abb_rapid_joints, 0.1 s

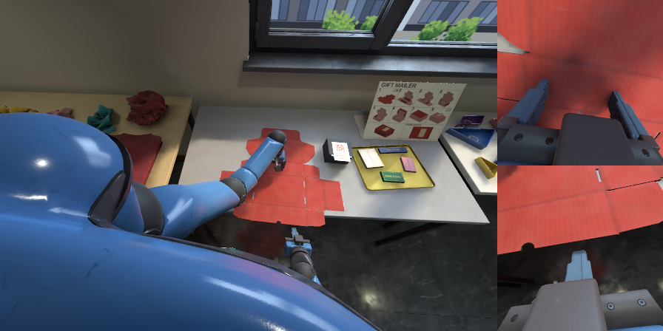R joints -40 -30 103 -33 -29 43, 350 -66 742, 72 25 -65, 33 -94 0, 0. L joints -8 29 58 0 -86 28, 602 141 775, 2 1 -100, 33 -94 0, 93. Torso joints 684. Base. Camera 90 29 1596, 48 23 -85, 43 -90 0
T_ROB_R: MoveAbsJ [-40.0,-29.7,102.6,-33.0,-29.4,43.1], vmax, fine, tool0;
T_ROB_R: g_MoveTo 0.0;
T_ROB_L: MoveAbsJ [-8.2,29.3,57.8,-0.4,-86.3,27.6], vmax, fine, tool0;
T_ROB_L: g_MoveTo 93.4;
Set_torso [684.4];
Set_base [0.0,0.0,0.0];

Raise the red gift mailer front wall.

T_ROB_R: MoveAbsJ [-37.8,-26.9,100.5,-30.0,-28.9,38.9], vmax, fine, tool0;
T_ROB_R: g_MoveTo 0.3;
T_ROB_L: MoveAbsJ [-8.2,29.4,56.6,-0.4,-85.4,27.6], vmax, fine, tool0;
T_ROB_L: g_MoveTo 93.6;
